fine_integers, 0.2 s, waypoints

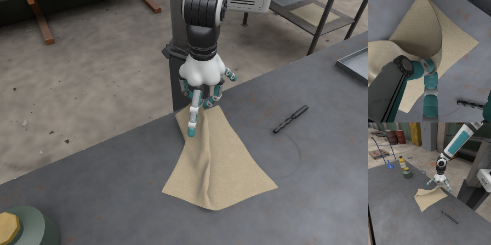R 40 -445 101, 0 0 -100, 94 34 0, 73, tips 0 -5 145, 111 -36 130, 69 95 130, -5 10 147, -111 -36 130. Camera 144 -914 587, -20 61 -76, 96 28 -3
4022,-44475,10109,18010,25713,41,7309,0,-544,14511,11119,-3585,12956,6865,9499,12978,-486,986,14743,-11119,-3586,12956

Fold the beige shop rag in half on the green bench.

6331,-42196,8182,18006,25716,87,5838,0,-133,14220,11119,-3660,12950,6879,9523,12954,-315,466,14476,-11119,-3660,12950
